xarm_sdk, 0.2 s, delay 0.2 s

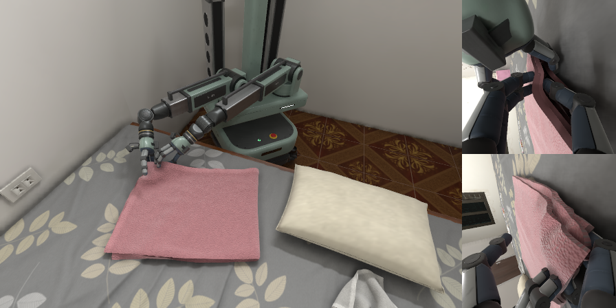R 425 -683 59, 86 -20 -47, -45 11 -88, 86, tips 0 -52 146, 12 51 147, -12 51 147. L 391 -629 58, 24 -88 -41, -10 39 -91, 8, tips 0 13 144, 12 -13 145, -12 -13 145. Camera 1068 -612 775, -63 28 -73, 39 92 1
right.set_servo_cartesian([424.5, -682.7, 59.0, -117.9, 0.1, -103.0])
right.set_gripper_position(582)
right.move_thumb(0.0, -52.1, 145.6)
right.move_index(11.5, 51.1, 146.9)
right.move_middle(-11.5, 51.4, 146.6)
left.set_servo_cartesian([390.7, -629.4, 57.9, -114.1, 0.2, -164.9])
left.set_gripper_position(57)
left.move_thumb(0.0, 12.8, 143.7)
left.move_index(11.5, -12.7, 145.0)
left.move_middle(-11.5, -12.7, 145.4)

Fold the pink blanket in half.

right.set_servo_cartesian([424.5, -682.7, 58.9, -117.9, 0.1, -103.0])
right.move_thumb(0.0, -51.4, 145.5)
right.move_index(11.5, 50.9, 147.0)
right.move_middle(-11.5, 52.1, 146.7)
left.set_servo_cartesian([383.0, -632.1, 58.7, -114.0, 0.2, -164.9])
left.set_gripper_position(72)
left.move_thumb(0.0, 14.8, 144.4)
left.move_index(11.5, -13.7, 146.0)
left.move_middle(-11.5, -12.6, 146.6)
